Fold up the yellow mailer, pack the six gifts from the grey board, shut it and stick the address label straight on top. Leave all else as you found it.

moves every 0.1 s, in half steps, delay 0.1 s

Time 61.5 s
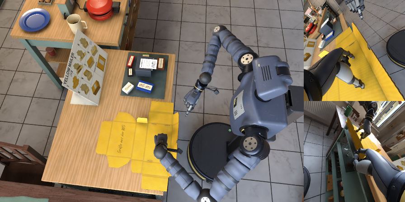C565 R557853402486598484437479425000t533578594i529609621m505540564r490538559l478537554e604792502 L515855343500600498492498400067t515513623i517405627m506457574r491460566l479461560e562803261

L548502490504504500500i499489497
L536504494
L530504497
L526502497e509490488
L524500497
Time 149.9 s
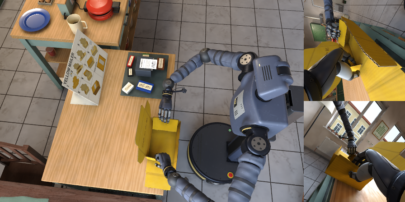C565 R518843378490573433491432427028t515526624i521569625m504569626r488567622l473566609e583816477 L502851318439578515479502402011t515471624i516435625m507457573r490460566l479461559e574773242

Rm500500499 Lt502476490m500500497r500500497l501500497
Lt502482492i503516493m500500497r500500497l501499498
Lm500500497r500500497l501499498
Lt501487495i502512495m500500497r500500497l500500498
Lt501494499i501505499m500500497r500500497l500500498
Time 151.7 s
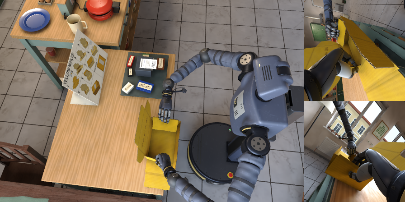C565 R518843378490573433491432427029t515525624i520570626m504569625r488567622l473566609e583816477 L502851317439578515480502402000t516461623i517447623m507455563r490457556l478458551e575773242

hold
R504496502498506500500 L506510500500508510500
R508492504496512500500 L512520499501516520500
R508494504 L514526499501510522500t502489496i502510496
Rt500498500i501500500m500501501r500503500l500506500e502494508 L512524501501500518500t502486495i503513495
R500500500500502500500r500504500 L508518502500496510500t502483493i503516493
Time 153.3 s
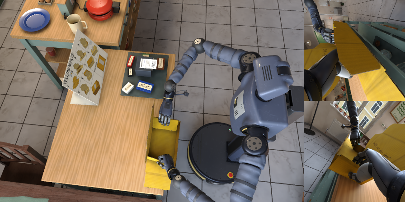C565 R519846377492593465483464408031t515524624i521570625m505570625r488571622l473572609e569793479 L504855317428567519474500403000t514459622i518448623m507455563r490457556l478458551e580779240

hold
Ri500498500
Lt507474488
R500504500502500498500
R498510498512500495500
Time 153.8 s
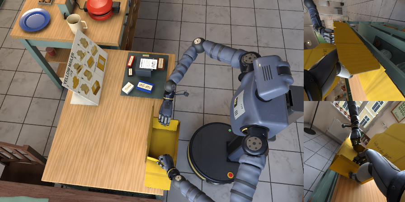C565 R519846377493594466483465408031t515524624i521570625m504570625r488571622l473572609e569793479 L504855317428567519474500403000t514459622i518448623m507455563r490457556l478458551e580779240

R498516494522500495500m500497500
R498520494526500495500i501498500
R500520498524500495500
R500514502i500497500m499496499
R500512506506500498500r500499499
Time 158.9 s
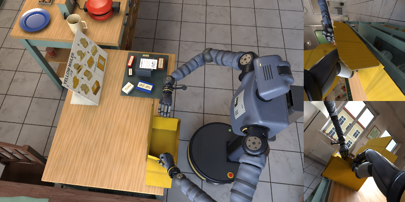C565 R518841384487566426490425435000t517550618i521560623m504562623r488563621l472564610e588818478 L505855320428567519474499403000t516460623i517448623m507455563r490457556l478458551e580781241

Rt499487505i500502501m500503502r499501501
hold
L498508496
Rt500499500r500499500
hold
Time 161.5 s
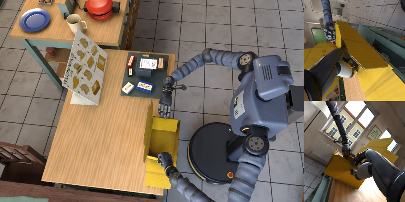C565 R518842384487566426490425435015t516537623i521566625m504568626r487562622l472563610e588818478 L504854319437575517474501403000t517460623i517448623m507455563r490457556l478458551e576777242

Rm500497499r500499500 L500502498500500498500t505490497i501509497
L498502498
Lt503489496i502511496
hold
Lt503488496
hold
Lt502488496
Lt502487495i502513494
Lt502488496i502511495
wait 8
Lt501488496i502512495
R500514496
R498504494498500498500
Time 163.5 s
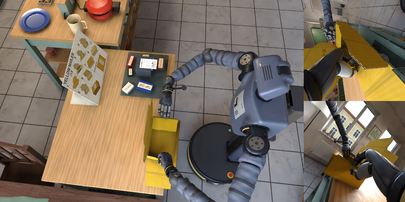C565 R518842384487566426490425435015t516538623i521566625m504569626r487561622l472563610e588818478 L505854319437576517474501403000t518461624i517448624m507454562r490456555l478458551e576777242

R498494494492500500500t499492502i500498501m500495500r500504500l500503500 Lt501485494i502515493
R498488490498500500500i500499501 Lt501482492i502518491
R499486486508500500500t499489501i500505500m500503500r500507500l500507500 Lt502479491i503521490
R501490484520498497500t500491501i500507500m500506500r500507500l500507500 Lt502477489i504524487
R501498482528498495500t500496500i500502500m500502500r500502500l500502500 Lt502474488i504526485
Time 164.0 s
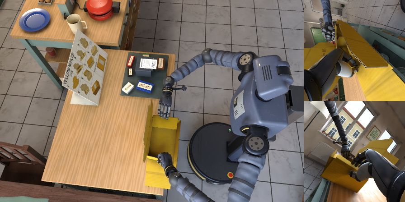C565 R518839382488567427490426434025t515527624i521566625m504566625r487567622l472569610e587818478 L504854319437576517474501403000t518460624i518448624m507454562r490456555l478458551e576777242

R499508484530500495500t501493500i500505500m500505500r500505500l500505500 Lt503472486i505527484
R499516488526502495500t501498500i500500499m500501500r500501500l500501500
R502520494522500497500
R502524502518500497500t500506500i500495500m500499500r500495500l500496500
R502528506512500497500t500507500i500501501m500499500r500495500l500496500
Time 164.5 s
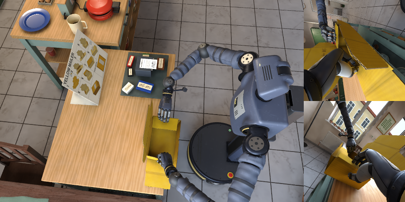C565 R518842380490582444488443419036t515521625i521571625m504573626r487570622l472572610e580808480 L504854319437576517474501403000t517460623i517448624m507454562r490456555l478458551e576777242

R502530508t500502500i500499500r500499500 Lt503476488i505524486
R502530508t500506498i500495499m500496499r500497499 Lt502480491i504520489
R502528506r501497499 Lt503477489i505523487
Rr501497499 Lt503474487i506526485
Rr501498499 Lt503473486i506527484
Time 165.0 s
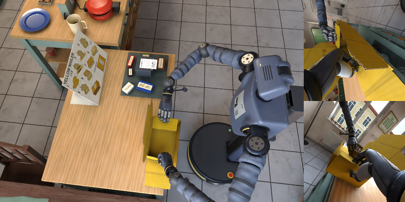C565 R518843380490583445488444418031t515531623i521576626m503577626r488573622l472569610e580807480 L504854319437576517474501403000t517460623i517448624m507454562r490456555l478458551e576777242

hold
Rr500499500 Lt503473487
Rr500499500
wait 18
R502514500498500498500
R500502498490500500500 Lt502473487
R498494502480500501500
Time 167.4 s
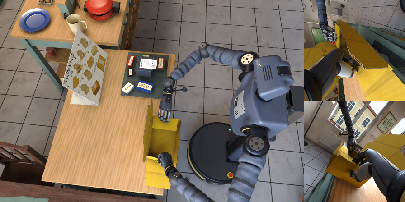C565 R518843380490581443488442420029t515531623i521574626m503576626r488573622l472569610e580808480 L504854319437576517474501403000t517460623i517449624m507454562r490456555l478458551e576777242

R494486510472500503500r500499500
R495486512474500503500t500505499i500497499m501497499
R497492512480500503500t500503500i500498500r500499500l500499500
R497496512484500503500i500498500r500499500
R496500510488500503500t500501500m500499500l500498500
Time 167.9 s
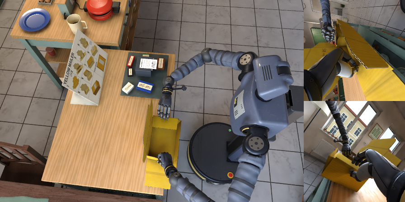C565 R517839382488568427490426433022t515532623i521568625m504570625r488571622l472568610e586817478 L504854319437576517474501403000t517460623i517449624m507454562r490456555l478458551e576777242

R498504504502500500500t500502499i500498499m500498500r500499500
R498506498518500497500l501498500e481468517
R498506494526500495500t500502500i500499500r500499500
R498506494528500495500
R500506494528500497500r500499500
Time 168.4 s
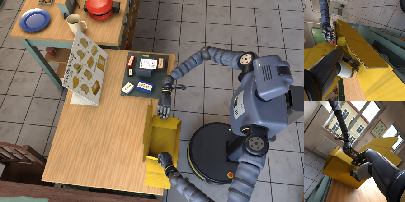C565 R517840383490576436488436424019t516534623i521567625m504569625r488570622l473566610e583811480 L504854319437576517474501403000t517460623i517449624m507454562r490456555l478458551e576777242

R500510494528500497500 Lt500476489i505525486
R500514494528500495500r500499500 Lt500479491i505522488
R500516494528500495500 Lt499487495i503515493
R500516494528500495500i500496500m500497500r500499500l500499500
R500520494530500495500i500495499 Lt499489496i502513494
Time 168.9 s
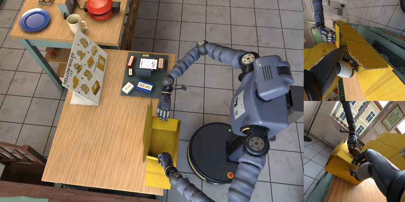C565 R517840381492588454486453413021t516535623i521569625m504571625r488569622l473566610e576802481 L505854319437576517474501403000t516461624i517448624m507454562r490456555l478458551e576777242

R498520494530500495500e461448488
R500516496528500495500t500501500m500498500r500499500 Lt500486495i503515493
R500516500518500495500 Lt500482493i504518491
R500516502 Lt499488496i502512495
R500516504504500498500 Lt500487496i503514494
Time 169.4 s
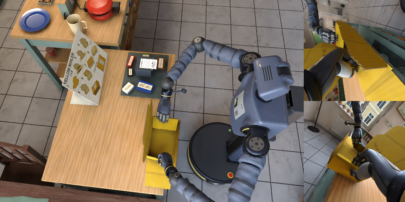C565 R516842380495596472485471405019t516535623i521567625m504569625r488567622l473565610e568791479 L504854319437576517474501403000t516461624i517449624m507454562r490456555l478458551e576777242

Rr500499500 Lt500484494i503517492
Lt501481492i503520490
Lt501477490i501522488
Lt501485494i501515493
Lt501498500i502504499
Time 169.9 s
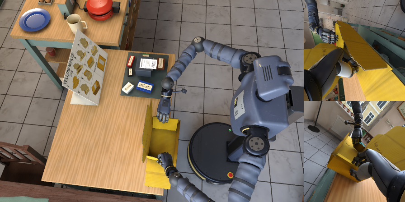C565 R517842380495596472485471405019t516535623i521567625m504569625r488567622l473565610e568790479 L505854319437576517474501403000t515461624i517449624m507454562r490456555l478458551e576777242

Lt501502500i501499500
Lt500503500i500498500
Lt500503500i501496500
Lt500506500i500493500m500501502r500501501l500501501
Lt500509500i498489501m500502506r500504503
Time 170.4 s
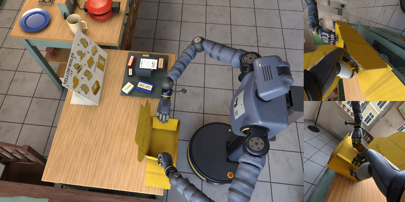C565 R516842380495596472485471405019t516535623i521567625m504569625r488567622l473565610e568790479 L505854319437576517474501403002t516466624i520444624m507455563r490457556l478459551e576777242

Li497490501m500502507r500503506l501502505
Li497493501m500501507r500500505l501501504
Li498497500m499500506r500500505
Lr500500504l500500502
Li499499500r500501503
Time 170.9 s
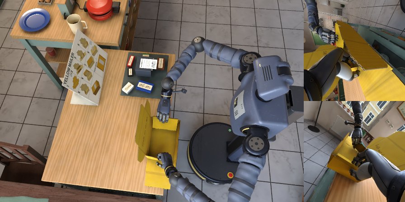C565 R516842380495596472485471405019t516535623i521567625m504569625r488567622l473565610e568790479 L504854319437576517474501403013t516473624i516433625m506457572r490459563l479460556e576777242

L504494500t499501500i499499500m500500501r500500502l500500502
L516476497r500500502l500500502
L528458493t500502500i500499500
L536444490i500499500l500500501
Rm500497499 L536442492504496496500t500502500i500498500l501500501
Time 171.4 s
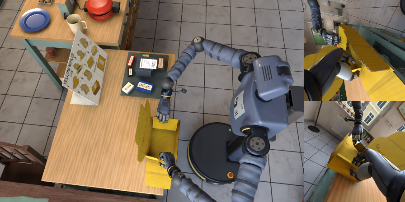C565 R516842380495596472485471405019t516535623i521567625m504569625r488567622l473565610e568790479 L510846318437576517474501403016t515475624i516432625m506457574r490460566l478460559e583773238

L528450495513486483500
L516462497521476471500
L504476500526470467500
L496486500528468465500t500501500i499499500
L494492500526466465500
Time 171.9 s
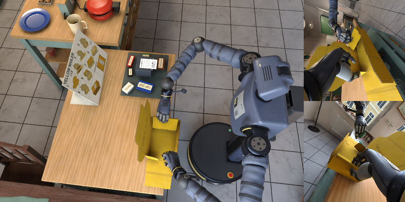C565 R516842380495596472485472405019t516535623i521567625m504569625r488567622l473565610e568790479 L515837317450584520495520402018t515476624i515430625m506457574r490460566l479460559e590771236

L494494502526468465500t500501500
L494494502528468465500t500501500i500499500
L494496502528468465500t500501500
L496496500526468467500i500499500
L496494500526468467500t500501500i500499500
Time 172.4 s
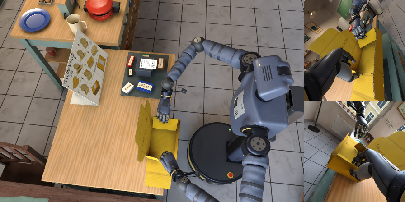C565 R516842380495596472485472405019t516535623i521567625m504569625r488567622l473565610e568790479 L515836317472591531534539414020t515477624i515429625m506457574r490460566l479460559e590771236

L496494500526466465500t500501500
L496496500526466465500t500502500i500499500
L496496502526468467500
L496496500528468467500i500499500
L496496500528468465500
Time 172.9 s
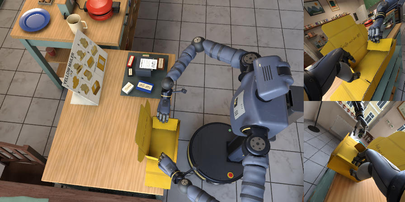C565 R516842380495596472485472405019t516535623i521567625m504569625r488567622l473565610e568790479 L515834318490586550573540444023t515479624i515427625m506457574r490460566l479460559e592771235

L498496500526468465500t500501500i500499500
L498498500526468467500
L498498500526468467500i500499500
L498498500526468465500
L496498500523472471500
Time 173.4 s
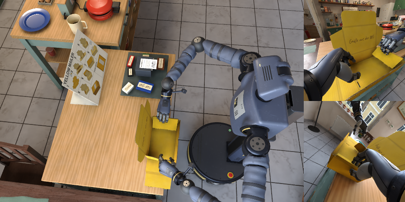C565 R516842380495596472485472405019t516535623i521567625m504569625r488567622l473565610e568790478 L515832318499573569595523478024t515480624i515426626m506457574r490460566l479460559e594771235

L498500502513484483500
hold
L498500500
hold
hold
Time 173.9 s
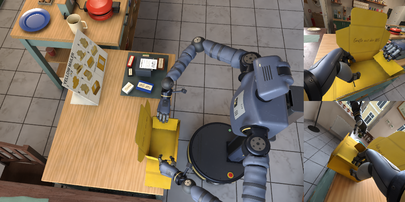C565 R516842380495596472485472405019t516535623i521567625m504569625r488567622l473565610e568790478 L515832319499568573598517486024t515480624i515426626m506457574r490460566l479460559e595771235

Lt500502501i500498500m500500501
Lt500512501i500486499m500496507r500500503l500501501
Lt499528499i501470495m498480531r499495523l501501511
Lt499543490i504455486m497443540r496465545l497487536
Lt499540484i506461483m498421523r493424538l493447542
Lt499527485m500440503r495421513l487418513
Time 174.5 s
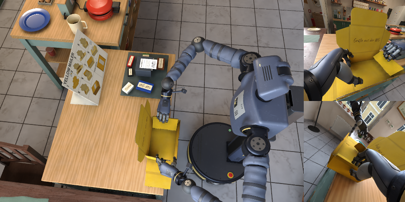C565 R516842380495596472485472405019t516535623i521567625m504569625r488567622l473565610e568790478 L515832318499568573598517486079t514509623i517394620m504435608r489453594l480461576e595771235

Lt501513489i502490493m501471493r502452494l491433489
Lt502506494m501489495r504484493l498470482
Lm500494497r503491495l503492492
L498502502t501500500i500500501m500497499l502496495
L498506506500500502500i500501501r500496498
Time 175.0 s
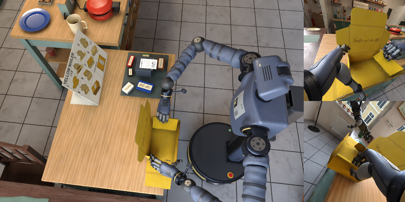C565 R516842380495596472485472405019t516535623i521567625m504569625r488567622l473565610e568790478 L515832318499568573598517486096t515537606i521370607m504371609r488374607l469380589e595771235

L496512508l499497496
L496514508500500502500
Re500502498 L496514508500500504500e498520502
L498516510t500498501i500501500m500501500r500501501l500499498e502526504
L498524508500500504500t500495503i500502502m500502501e502534504
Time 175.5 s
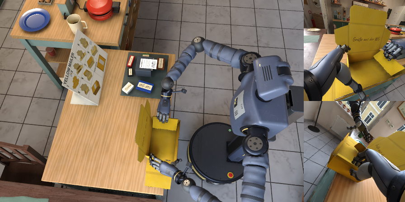C565 R516842380495596472485472405019t516535623i521567625m504569625r488567622l473565610e568790478 L514835320497569573597519486096t515536607i521371608m504370609r488370605l470378587e593774235

L496528506t500499500i500499500m500501500r500502502l500499499
L496530504t500498502i500501501m500501501
L496524502t500502499m500499500
Rm500498500 L498514500t500498502i500503502m500501501
Lt499493504i500505503m500503501
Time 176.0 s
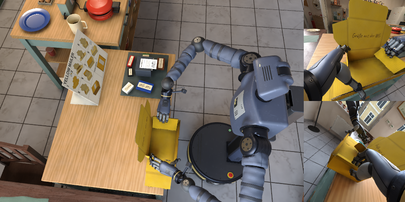C565 R516842380495596472485472405019t516535623i521567625m504569625r488567622l473565610e568790479 L514841321496568573597520486096t516533609i521373609m504371610r488372607l470377586e593780236

Lt499491506i500506504m500504502
Lt499501499i500498499m500500501
R502514504500500498500 L496504504i500498500m500501503r500503502l501502502
R504510502490500500500 L494506508500500496500t499500500i500499499m500499499r500506505l502505505
R506508500480498503500i500498500 L494508508500502494500t499496503i500503501m500501499r500502501l500501502
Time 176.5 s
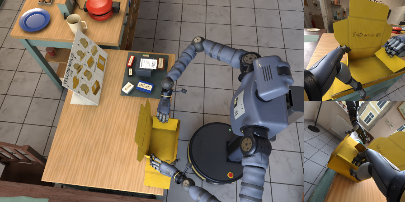C565 R517842380495595471485470406019t516535623i521567625m504569625r488567622l473565610e569792479 L514842321497568573597520486096t516533609i521375611m504374612r488374609l470378588e593780236

R506506502468498504500i500499500m500499500 Lt499494505i500503502m500501500
R506504502462500506500t501500500i500501500m500502500r500501500l500501500 Lt499496503i500501501r500502502l501502502
R504504502474500505500t501500500i500501500 L500502502l501503503
Rt501500500r500501500l500501500 L502502500500500498500t499497502i500501501r500504503l501503503
R498502498498500500500
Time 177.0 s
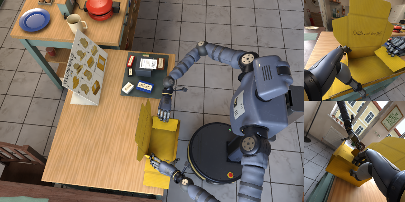C565 R518842380491586449487448415022t515533623i521569625m504570625r488568622l473566610e577804481 L514842322499569573597517485096t516529612i521378613m505373611r488378612l472382591e591779236

L500504498m499502501l500501501
Rm500498500 Lt499498501i500501500m499502501r500501501l500501501
L500502498i500501500r500501501
Rm500498500 L500502498
Rt501502499i500499499
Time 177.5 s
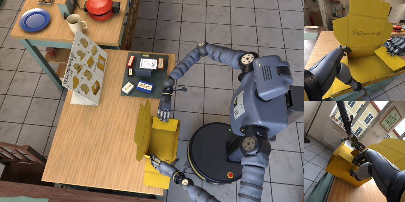C565 R517842380491585449487448416022t515532623i521569625m504569625r488568622l473566610e577805481 L514842321500569572598516485096t517527614i521379614m505374612r488380614l472384593e592779236

Rm500498500
hold
R500500498498500500500t501501500i501500500m500499500r500501500l500501500
R502496500488504501500i501500500 L500504500500500498500
R502492504482506503500i500501500r500501500l500501500 L498504500
